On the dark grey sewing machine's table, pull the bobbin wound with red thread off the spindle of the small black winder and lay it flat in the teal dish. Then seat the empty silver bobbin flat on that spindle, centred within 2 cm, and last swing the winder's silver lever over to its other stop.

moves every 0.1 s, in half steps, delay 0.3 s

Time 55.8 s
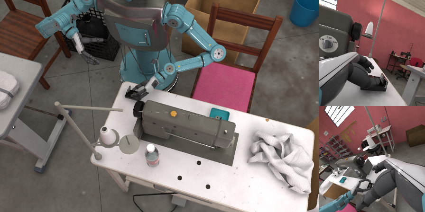C565 R417800466592540497487522403096t515488623i521606624m504606625e332825525 L455857440410543492505528596034t516469625i521419626m504422625e567844493

hold
hold
L494500503
L490500507
L486500508
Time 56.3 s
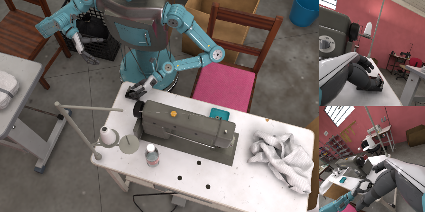C565 R417800466592540497487522403096t515488623i521606624m504606625e332825525 L453856441410543492505528596035t514470624i521419626m504421625e566845492

L486500508t501499500
L484500507
L483500506t501501500
L483500503t501503500
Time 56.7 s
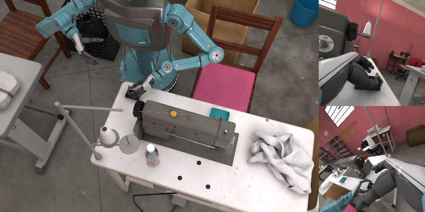C565 R417800466592540497487522403096t515488623i521606624m504606625e332825525 L451856442410543492505528596035t513470624i521419626m504421625e564847492

L484500501t501504500
L486500500t501504500
L487500499t502501500
Lt501497499
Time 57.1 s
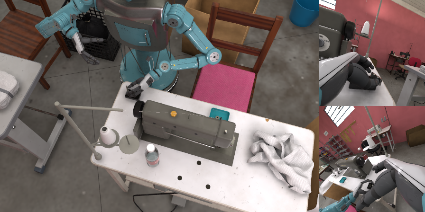C565 R417800466592540497487522403096t515488623i521606624m504606625e332825525 L448856443410543492505528596035t514470624i521419626m504421625e562849491

Lt499497500
L500500500t500493499
Lt501490499
Lt502488498
